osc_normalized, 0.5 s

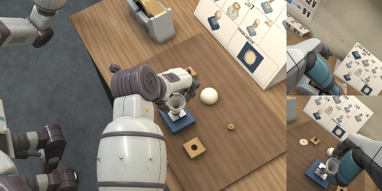R 624 -227 130, 0 0 -100, 97 25 0, 47, tips 21 24 153, 34 90 155, 9 91 154. L 681 258 223, 50 -77 -40, -81 -58 10, 119, tips 21 13 152, 30 -130 154, 6 -130 154. Camera 460 -693 957, 9 53 -84, 92 -37 -14

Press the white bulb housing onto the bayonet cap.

[0.003, 0.058, -0.018, 0.002, 0.003, 0.075, 0.47, 0.000, 0.000, 0.000, 0.000, 0.000, 0.000, 0.000, 0.000, 0.000, 0.000, 0.000, 0.000, 0.000, 0.000, 0.000, -1.00, 0.000, 0.000, 0.000, 0.000, 0.000, 0.000, 0.000, 0.000, 0.000]
